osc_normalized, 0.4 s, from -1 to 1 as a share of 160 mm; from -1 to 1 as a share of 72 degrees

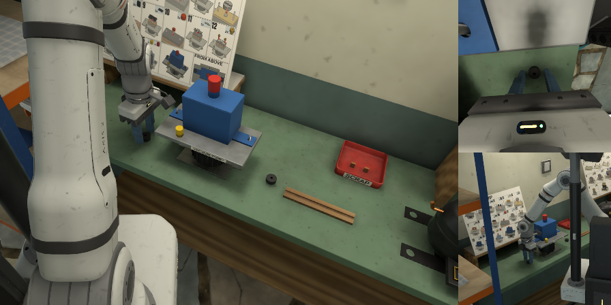R 77 467 27, -1 0 -100, -49 -87 0, 40. Base. Camera 206 -188 648, 11 68 -72, 99 -8 8

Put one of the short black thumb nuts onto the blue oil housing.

[0.002, 0.006, -0.012, -0.002, 0.001, 0.000, 0.66, 0.000, 0.000, 0.000]
